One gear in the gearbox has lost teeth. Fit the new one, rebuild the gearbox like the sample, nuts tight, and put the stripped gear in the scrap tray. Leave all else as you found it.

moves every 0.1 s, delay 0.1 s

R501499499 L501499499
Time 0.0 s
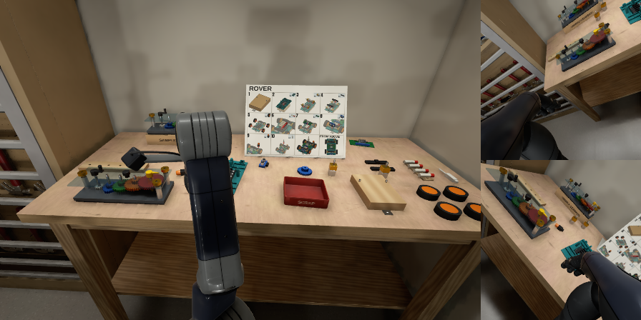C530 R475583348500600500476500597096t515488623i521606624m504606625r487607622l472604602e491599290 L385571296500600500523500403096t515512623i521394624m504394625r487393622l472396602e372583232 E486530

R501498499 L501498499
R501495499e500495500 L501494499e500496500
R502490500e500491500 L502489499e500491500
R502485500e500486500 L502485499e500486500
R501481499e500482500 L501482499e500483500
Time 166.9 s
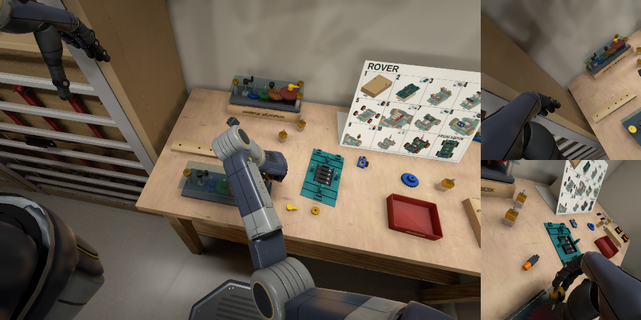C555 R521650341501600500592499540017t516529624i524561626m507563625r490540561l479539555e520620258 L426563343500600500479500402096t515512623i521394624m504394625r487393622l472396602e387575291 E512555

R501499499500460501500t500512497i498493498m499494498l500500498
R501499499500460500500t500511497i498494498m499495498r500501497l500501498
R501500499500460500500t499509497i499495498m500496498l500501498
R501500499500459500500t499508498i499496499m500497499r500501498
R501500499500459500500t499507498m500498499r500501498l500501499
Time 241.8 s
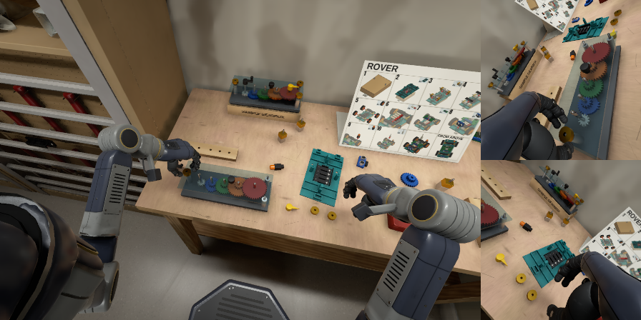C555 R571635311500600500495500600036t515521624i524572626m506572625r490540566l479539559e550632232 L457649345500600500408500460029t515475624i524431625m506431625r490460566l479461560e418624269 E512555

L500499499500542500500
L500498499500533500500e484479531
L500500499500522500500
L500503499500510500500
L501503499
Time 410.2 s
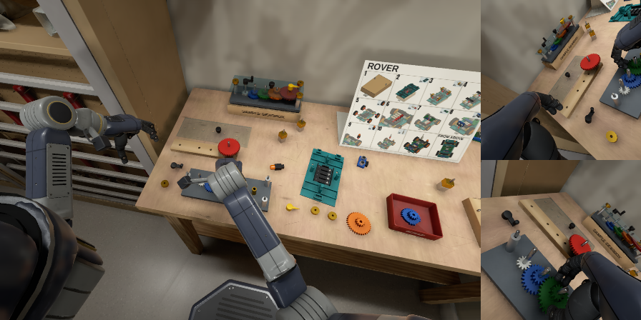C555 R486658339500600500492500600039t515520624i524574625m506574625r490539563l479539556e530627249 L425630352500600500439500421090t515506624i524401625m507401625r490460566l479461559e409619268 E512555

Rr500501503
Rr500500502
hold
hold
R501496498
R501492499l501500501
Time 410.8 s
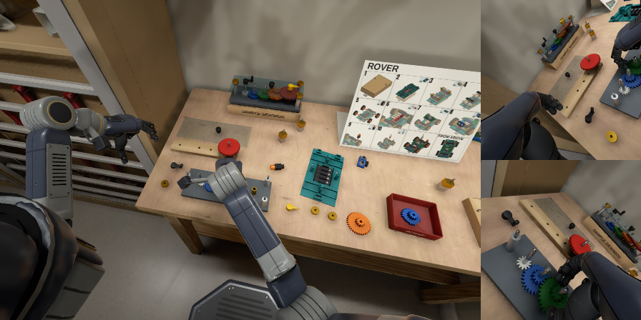C555 R486657338500600500493500600040t515519625i524574625m506575625r490540566l478539559e530627248 L425630352500600500439500421090t515506624i524401625m507401625r490460566l479461559e409619268 E512555

R500488499
R501486499
R501485499
R502483499
R507481497500501500500
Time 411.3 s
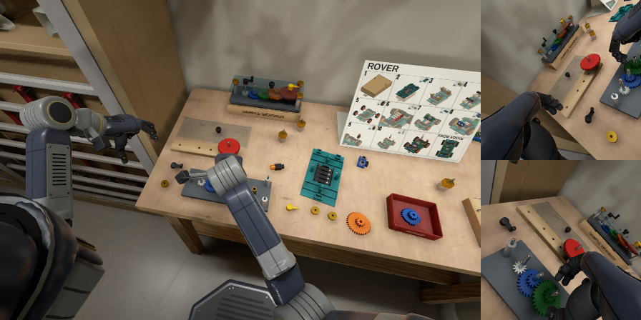C555 R486650339500600500493500600040t515519625i524574625m506575625r490540566l479539560e528626250 L425630352500600500439500421090t515506624i524401625m507401625r490460566l479461559e409619268 E512555

R514480495500502500500
R525486493
R536493490500501500500
R542497488
R544499486
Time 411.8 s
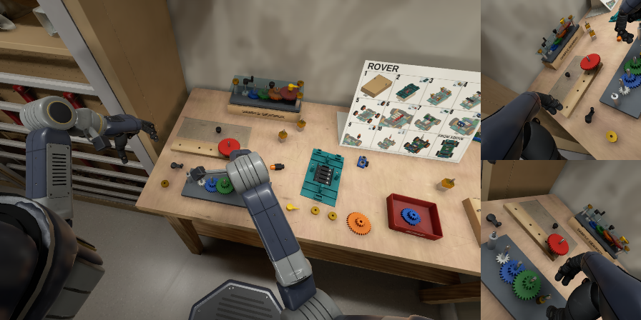C555 R501643334500600500495500600040t515519625i524574625m506575625r490540566l479539560e535629246 L425630352500600500439500421090t515506624i524401625m507401625r490460566l479461559e409619268 E512555

R545500486
R545500486
R546501486
R546501485
R546500485
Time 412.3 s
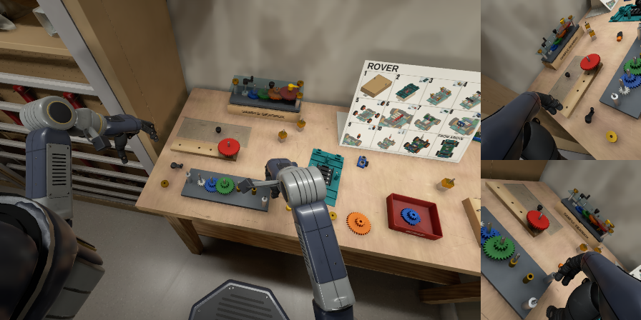C555 R526644327500600500495500600040t515519625i524574625m506575625r490540566l479539560e547632236 L425630352500600500439500421090t515506624i524401625m507401625r490460566l479461559e409619268 E512555

R547499486
R546500487
R544501487
R544501486
R544501486
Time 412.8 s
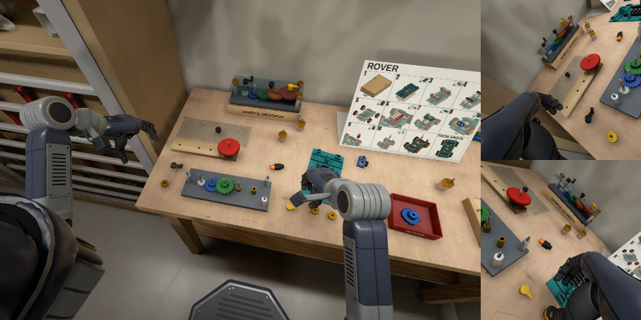C555 R552644320500600500495500600040t515519625i524574625m506575625r490540566l479539560e553632227 L425630352500600500439500421090t515506624i524401625m507401625r490460566l479461559e409619268 E512555

R544503486
R544506487
R540510489
R536512490
R534513490
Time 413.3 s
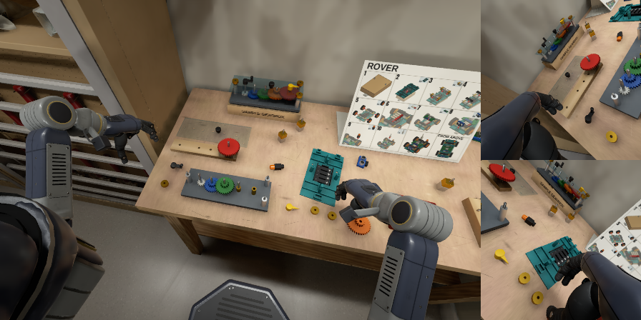C555 R574648314500600500495500600040t515519625i524574625m506575625r490540566l479539560e552632225 L425630352500600500439500421090t515506624i524401625m507401625r490460566l479461559e409619268 E512555

R533513491
R529513492
R522514492
R513514495
R506514498e504499493
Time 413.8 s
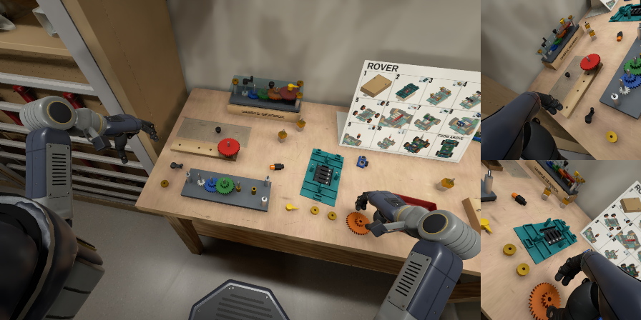C555 R588656310500600500495500600040t515519625i524574625m506575625r490540566l479539560e550632226 L425630352500600500439500421090t515506624i524401625m507401625r490460566l479461559e408619268 E512555

R503511499
R501507498
R501504498
hold
hold
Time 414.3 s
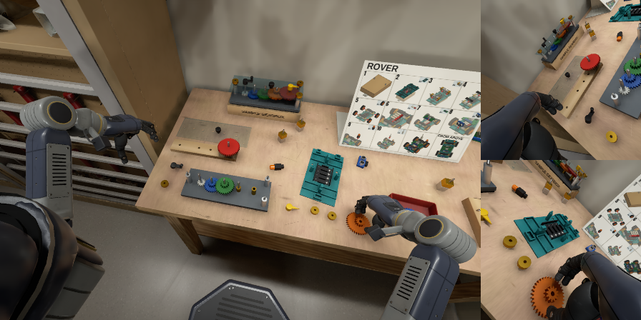C555 R589660310500600500495500600040t515519625i524574625m506575625r490540566l479539560e552632223 L425630352500600500439500421090t515506624i524401625m507401625r490460566l479461559e409619268 E512555

hold
R500500499
R500502499
R500504499
R500505499
R500505500
R500506500
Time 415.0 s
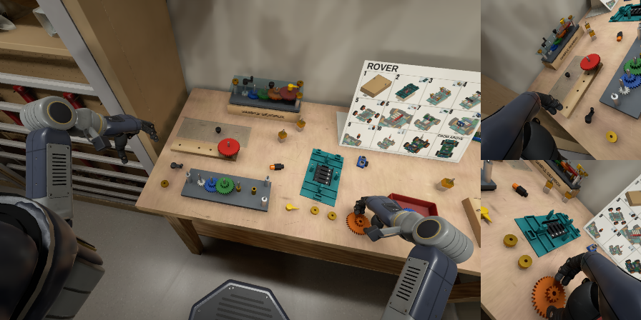C555 R589662310500600500495500600040t515519625i524574625m506575625r490540566l479539560e552632222 L425630352500600500439500421090t515506624i524401625m507401625r490460566l479461559e409619268 E512555

R500506499
R500505499
R500504500
R500503500
hold
